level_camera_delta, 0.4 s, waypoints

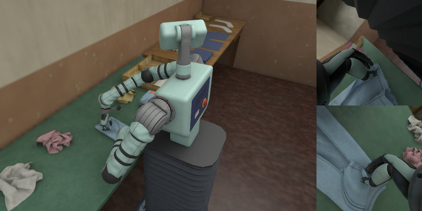R -292 985 1081, 21 92 34, -49 40 -78, 22, tips 13 22 104, 17 56 105, 3 57 105. L -73 992 1004, 17 95 28, -50 32 -80, 17, tips 13 -25 104, 18 -55 105, 3 -54 105. Base. Camera 1016, 1 60 80, 100 -2 0

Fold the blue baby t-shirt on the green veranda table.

R499500500499500500501t500500500i500502500m501500500 L500500500499500500501t500501500i500500500m500499500 B500500500
